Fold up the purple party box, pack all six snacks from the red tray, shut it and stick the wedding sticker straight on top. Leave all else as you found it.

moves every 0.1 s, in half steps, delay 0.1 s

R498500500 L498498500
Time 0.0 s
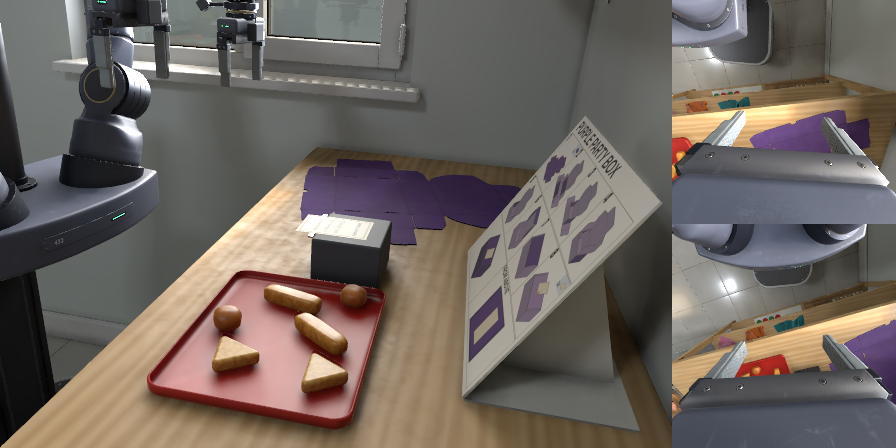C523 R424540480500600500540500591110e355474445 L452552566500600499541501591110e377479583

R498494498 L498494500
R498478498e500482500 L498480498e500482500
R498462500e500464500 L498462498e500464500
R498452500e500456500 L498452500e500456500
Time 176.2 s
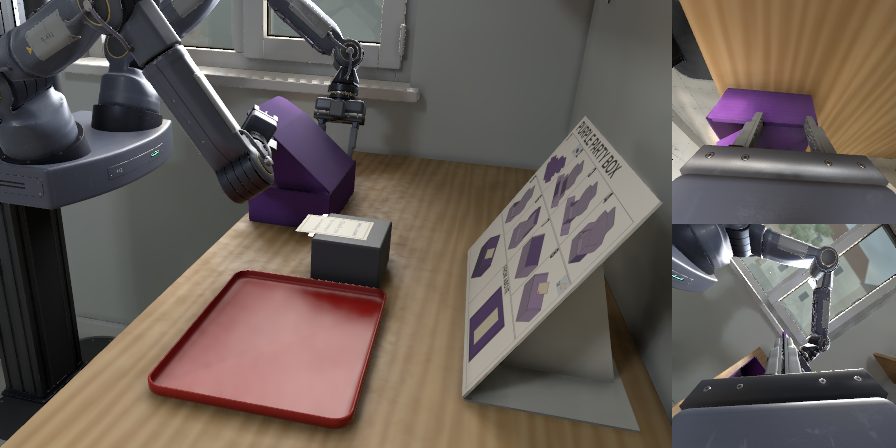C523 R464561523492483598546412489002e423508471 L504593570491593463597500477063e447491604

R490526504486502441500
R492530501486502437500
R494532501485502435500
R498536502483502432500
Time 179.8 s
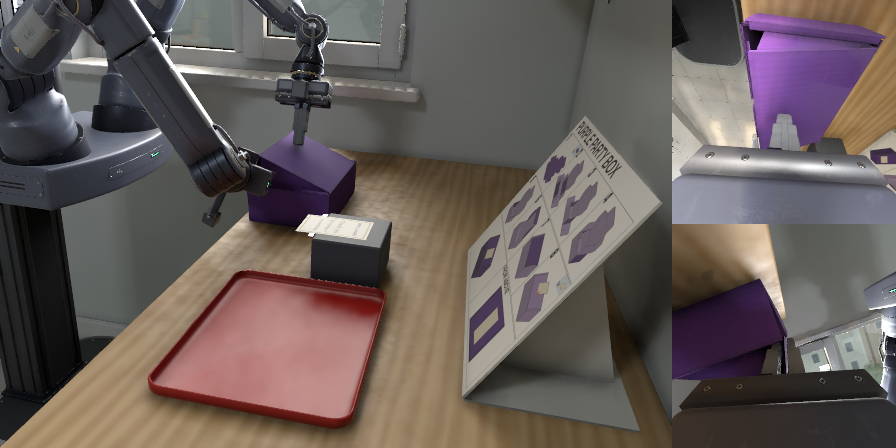C523 R465590523513533594406475522013e415504464 L484580548492593463597500477000e428478583

hold
R499498496
R496492476
R494482450495504497500
R495472422479510485505
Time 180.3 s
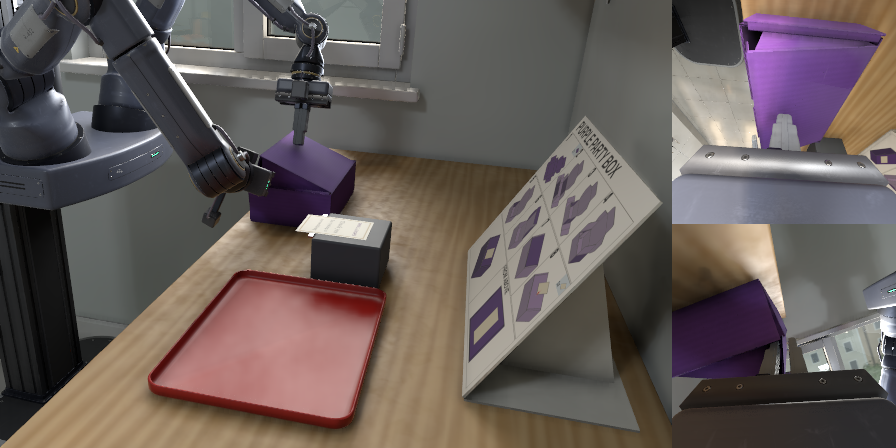C523 R465589521513533594406475522013e415504463 L484580548492593463597500477000e428478583

R503466408461518472500 L498502502
R513468421445524462500 L498510502
R520476436436528458508e418418517 L496520503
R524480446436528454500 L499532504
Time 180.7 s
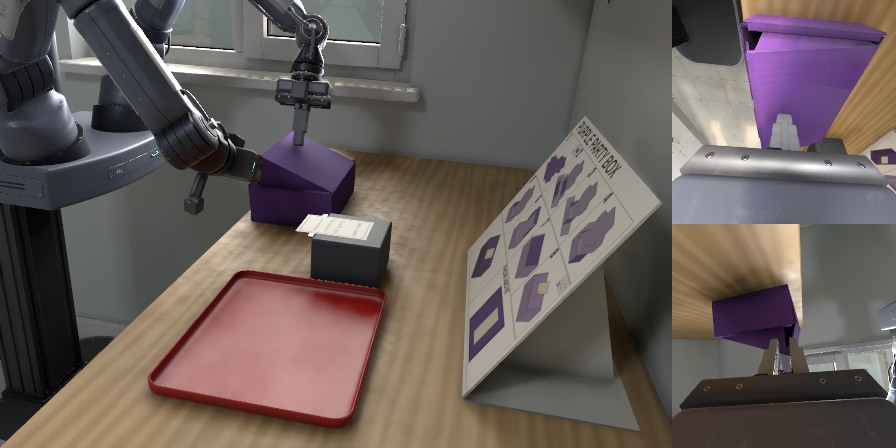C523 R466583503532551580407501537018e402490464 L484581548492593464597500477000e428478583

R520482450438528457503 L501536504
R512488462452522469500 L501530504
R506492477469514481500 L499520504
R507494483477510485500 L500514502
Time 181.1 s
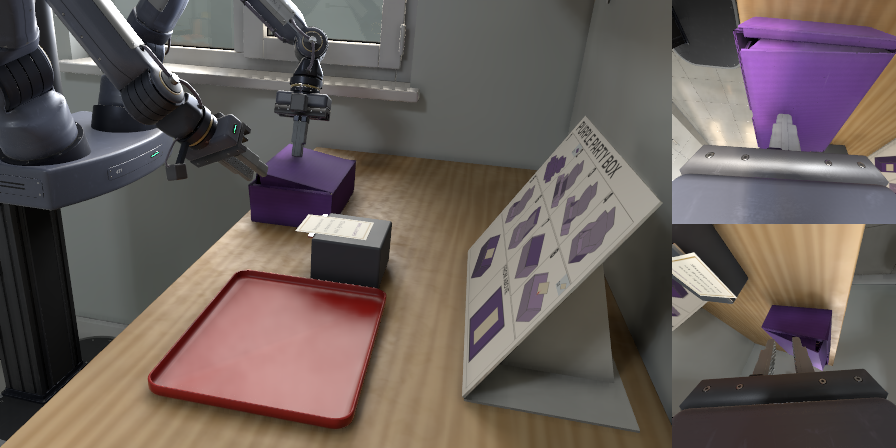C523 R470580493562564545422544544024e387479465 L483587548491593463597500477000e431481582

R509492482479510485500e477510473 L500514502
R508492485479508485500e485508482 L498514502
R504494485479508485503e502494510 L498514502
R506492485477510483500e523478543 L498510502
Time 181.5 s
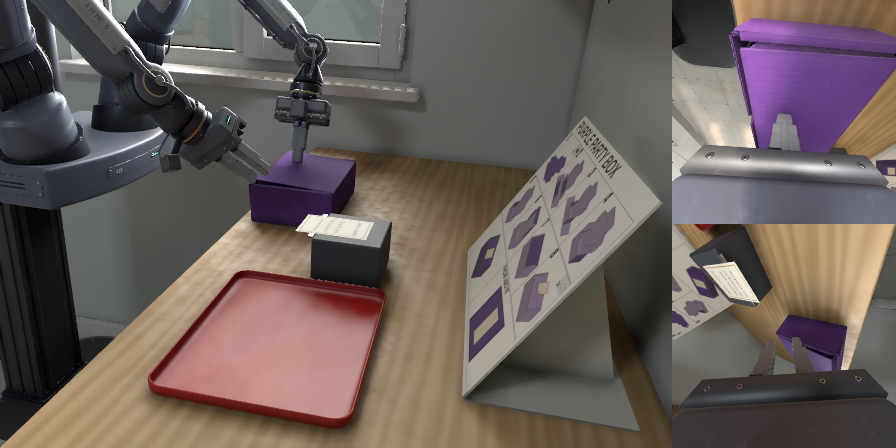C523 R472579488571563530430559541024e382480461 L484590548492593463597500477000e432482582

R511490478472512480500 L498508502
R512490474468514477500 L496506503
R512490472468514477500 L496506503
R513488468461518474500 L496504501
